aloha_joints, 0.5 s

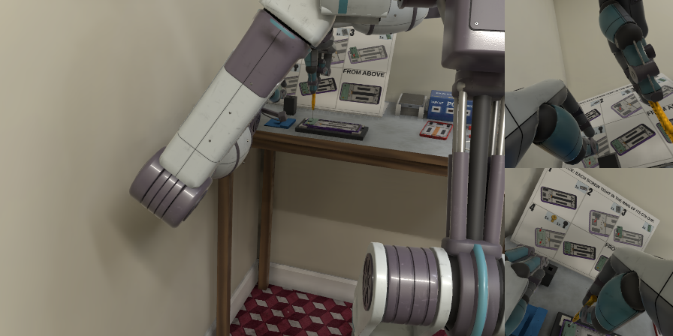R joints 108 0 -99 100 -136 101 -61, 634 249 937, 11 3 -99, 95 -31 9, 0, tips 22 46 153, 25 67 155, 9 56 78. L joints 15 34 1 108 23 10 24, 706 348 906, 88 -31 -36, -41 -10 -91, 0, tips 22 -45 154, 25 -71 155, 9 -55 93. Torso joints 463. Base. Camera -817 214 1254, 92 13 -37, 15 -99 3
[0.254, 0.588, 0.012, 1.883, 0.399, 0.178, 0.418, 0.00, 0.022, -0.045, 0.154, 0.025, -0.071, 0.155, 0.009, -0.055, 0.093, 1.894, 0.003, -1.723, 1.742, -2.381, 1.754, -1.072, 0.00, 0.022, 0.046, 0.153, 0.025, 0.067, 0.155, 0.009, 0.056, 0.078, 0.463, 0.000, 0.000, 0.000]

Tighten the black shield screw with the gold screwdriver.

[0.256, 0.589, 0.013, 1.883, 0.400, 0.177, 0.419, 0.00, 0.022, -0.045, 0.154, 0.024, -0.071, 0.156, 0.009, -0.055, 0.093, 1.881, -0.071, -1.710, 1.641, -2.305, 1.903, -0.899, 0.00, 0.026, 0.064, 0.146, 0.028, 0.049, 0.148, 0.009, 0.056, 0.079, 0.462, 0.000, 0.000, 0.000]
